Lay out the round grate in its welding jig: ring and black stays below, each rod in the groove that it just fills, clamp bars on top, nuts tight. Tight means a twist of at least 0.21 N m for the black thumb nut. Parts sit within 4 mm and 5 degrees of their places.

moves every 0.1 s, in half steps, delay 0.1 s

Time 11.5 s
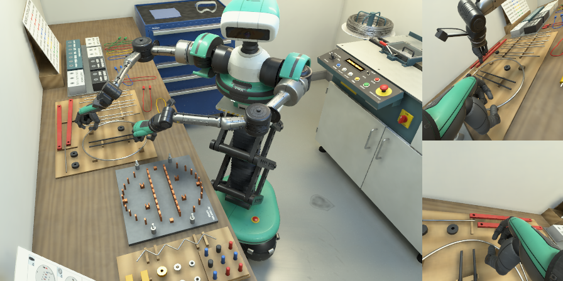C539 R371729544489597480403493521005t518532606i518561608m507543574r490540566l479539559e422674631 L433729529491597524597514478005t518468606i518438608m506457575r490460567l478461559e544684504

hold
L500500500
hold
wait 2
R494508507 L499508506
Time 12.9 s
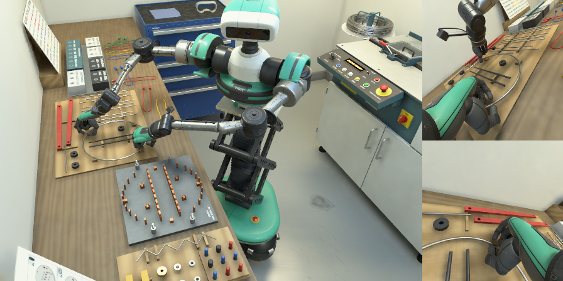C539 R366740548488597480403493522005t518532606i518561608m507543574r490540566l479539559e423676632 L432740533491597524597514478005t518468606i518438608m506457575r490460567l478461559e542689507

R502504500 L500504500
R502502500
hold
hold
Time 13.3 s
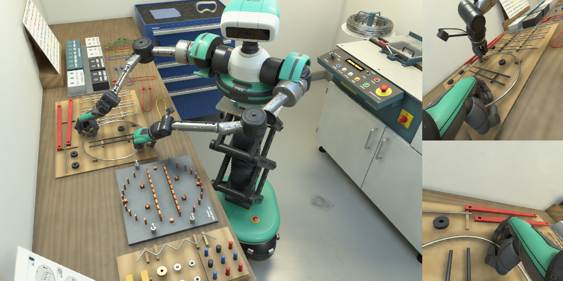C539 R366741548488597480403493522005t518532606i518561608m507543574r490540566l479539559e423676632 L432740533491597524597514478005t518468606i518438608m506457575r490460567l478461559e542690507

Rt500503500i501497500 Lt500497500i501503500
Rt500505500i501495500 Lt500495500i501505500
Ri501495500 Li501505500
Ri500495500 Li500505500
Ri500495500 Li500505500
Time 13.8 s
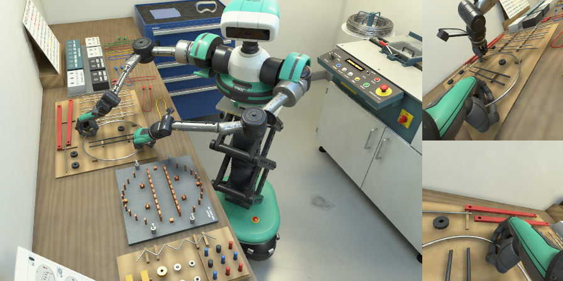C539 R366741548488597480403493522000t518536606i519557608m507543574r490540566l479539559e423676632 L432740533491597524597514478000t518464606i519443608m506457575r490460567l478461559e542690507

Rt500501500i500499500 Lt500499500i500505499
Rt500502500 Lt500502500i500501499
Rt500499500i500501499 Lt500500499i500502498m500500498r500500498l500499499
Rt500500499i501496498m500500499r500500499 Lt500498497i501504497m500500497r500500497l501500497
Rt500502498i501493497m500500497r500500497l500500498 Lt500497498m500500497l501499497
Lt500496498i501505498m500500497r500500497
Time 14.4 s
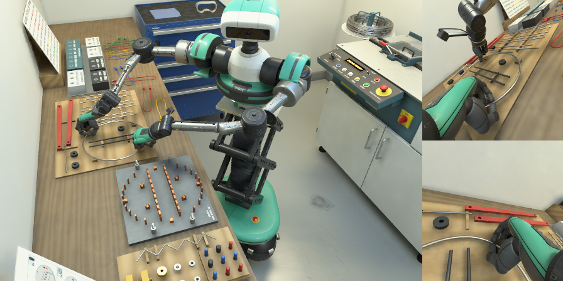C539 R366741548488597480403493522000t518537606i519554607m507543573r490540566l479539559e423676632 L432740533491597524597514478000t518464605i519447607m506457572r490460564l479461557e542690507

Rt500504498m500500497r500500497l501500497 Lt500498500i500503500m500500497r500500497l501499498
Rm500500497r500500497 Li500503499m500500497l500500498
Rm500500497r500500497l501501497 Lt500497499m500500497r500500497l500500498
Rm500500497r500500497 Lm500500497l500500498
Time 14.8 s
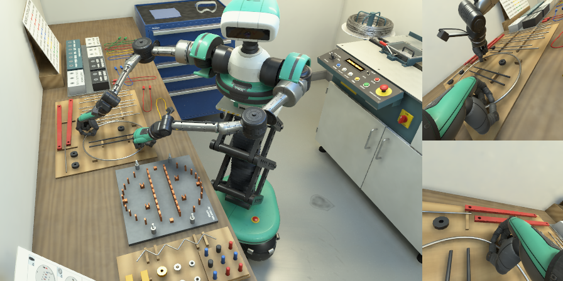C539 R366741548488597480403493522000t517537606i519553608m507544569r490540562l479539556e423676632 L432740533491597524597514478000t518464606i519448607m506457568r490460561l479460555e542690507

R500498500m500500497r500500497l500500498
R500490500m500500497r500501497l500500498 L502492500m500499498r500499498l500499499
R500476498 L502478499
R503452497t501504498m500500497r500501498l500501498 L503452497
R508434494 L508434492t501496499i501504498m500500499r500499499l500499499
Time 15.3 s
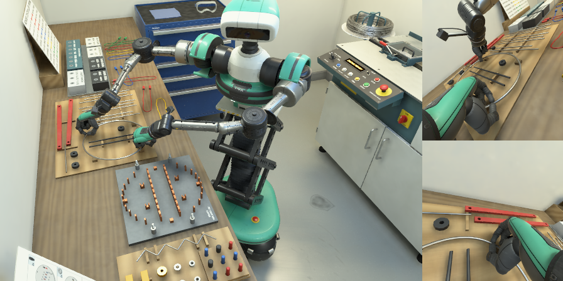C539 R366739548489597480403493522000t517537606i519553608m507544566r490540559l479540553e423676632 L432738533492597524597514478000t518463606i519447608m506456566r490459559l478459553e542689507

R525434471 L525434471e525464471
R545450449m500501498r500501499l500501499 L545450449i501505498m500499498r500499498l500499498
R557472431 L557472431
R563490424 L563490424
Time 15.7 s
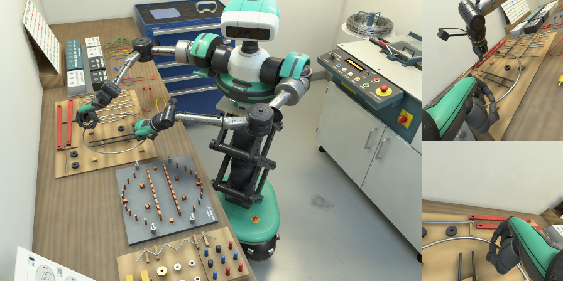C539 R373726541488597480403493522000t518537606i519553608m507544563r490541557l478541552e422675627 L438725525491597524597514478000t518463606i519448608m506455564r490458557l478458552e551683499

R563498422r500501499 L563498424
R562500426 L562500426e558504470
R562500426 L562500426e557500474
R562498426 L563498424
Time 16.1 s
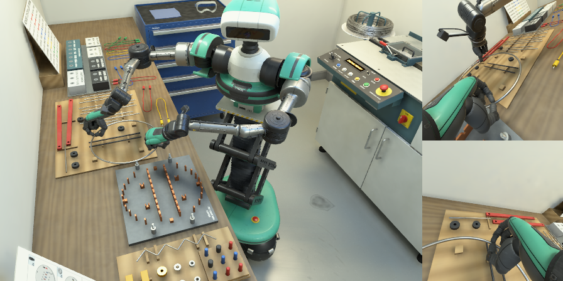C539 R385725526488597480403493522000t518537606i519553608m507545562r490542556l478542551e420677616 L450725511491597524597514478000t518464607i519448608m506455563r490458556l478458551e561684493

R563498424 L563498424t501495498m500500499r500499499
R565498425 L563500424
R562498426e514502421 L563500424
R562498426e520500421 L562498426e543498490
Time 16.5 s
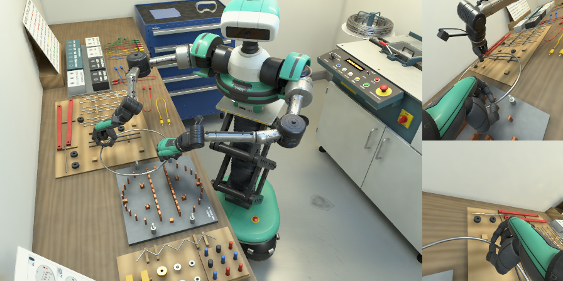C539 R400725508488597481403493522000t518537606i519553608m507545562r490542556l478542551e423679595 L466725492491597524597514478000t518464607i519448608m506455563r490457556l478458551e575686489

R562498426e527502420 L560498426e539496493
R564498427e533504421 L560498426e536496494
R565500425e537504420 L562500426
R563498424e543502422 L562498426
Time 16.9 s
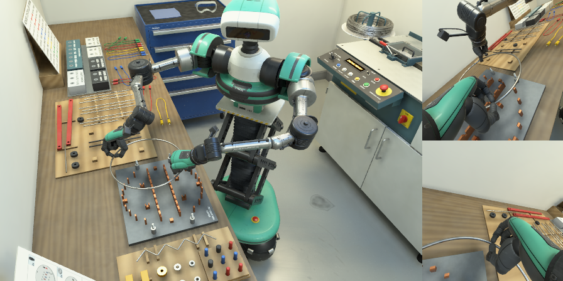C539 R411725494488597481403493522000t518537606i519553608m507545562r490542556l478542551e427680582 L477725478491597524597514478000t518464607i519448608m506455563r490457556l478458551e582685488

R562498428e548500427 L560500428
R556502435e550500434 L555502433
R544508451 L540508450
R528514467 L526514469
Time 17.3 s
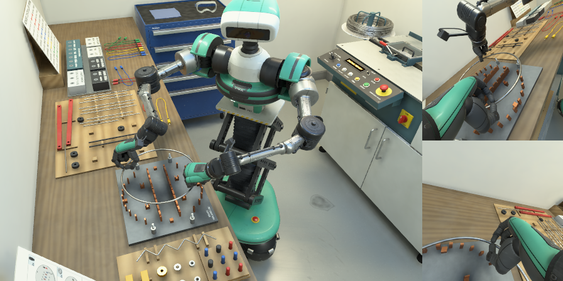C539 R424726479488597481403493522000t518537606i519553608m507545562r490542556l478542551e437680566 L490725463491597524597514478000t518464607i519448608m506455563r490457556l478458551e587685487

R514516485 L511516486
R505514495 L503514497
R500510500 L500510500
R500506502 L500506502
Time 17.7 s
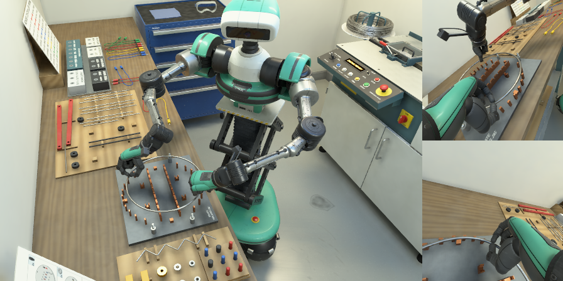C539 R428729474488597481403493522000t518537606i519553608m507545562r490542556l478542551e442682562 L494729458491597525597514478000t518464607i519448608m506455563r490457556l478458551e587686488

hold
hold
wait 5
R502496500
Rt500503499i501495497r499501499
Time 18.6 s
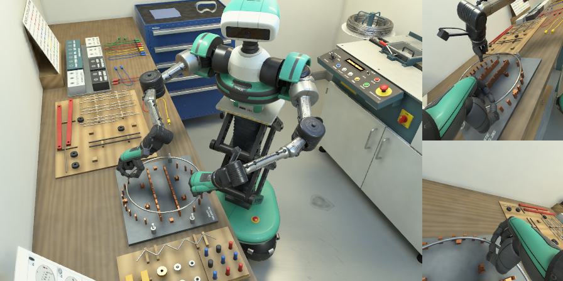C539 R428730474488597480403493522000t518537606i519553608m507545562r490542556l478542551e442682562 L494730458491597524597514478000t518464607i519448608m506455563r490457556l478458551e587687488

hold
hold
R496506499 L494504499
R492514500 L491510496
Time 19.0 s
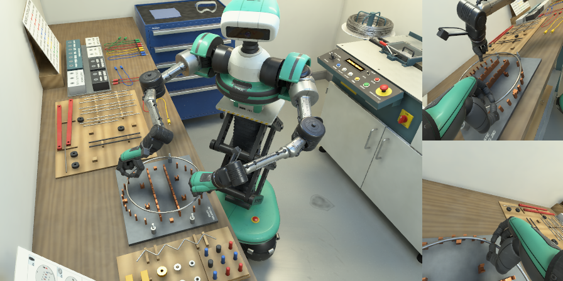C539 R428730474488597480403493522000t518537606i519553608m507545562r490543556l478542551e442682562 L494730458491597524597514478000t518464607i519448608m506455563r490457556l478458551e587687488

R490522500 L486518497
R490526498 L489522495
R496526499 L492522498
R500520500 L498520500
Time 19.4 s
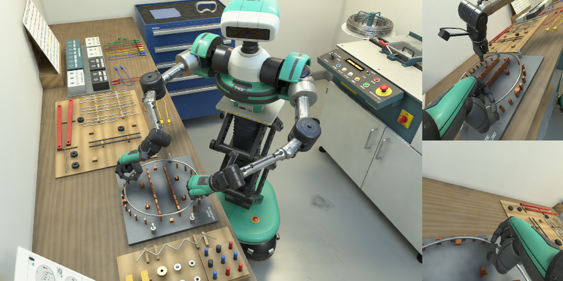C539 R426735474488597481403493522000t518537606i519553608m507545562r490543556l478542551e442684562 L491734457492597525597514478000t518464607i519448608m506455563r490457556l478458551e583689488

R502514500 L500514500
R502510500 L500510502
R502508500 L500506502
R502506500 L500506502
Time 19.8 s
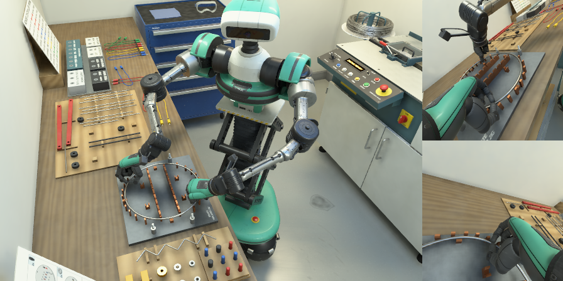C539 R426738474488597480403493522000t518538606i519553608m507545562r490543556l478542551e443686562 L491737457492597524597514478000t518464607i519448608m506455563r490457556l478458551e583690489

hold
R502502500t500502499i501496497 L500502500t500496498i501503498
Rt500501500i500499499 Lt500499499i500501499
Rt500499500i500501500 Lt500501500i500499500
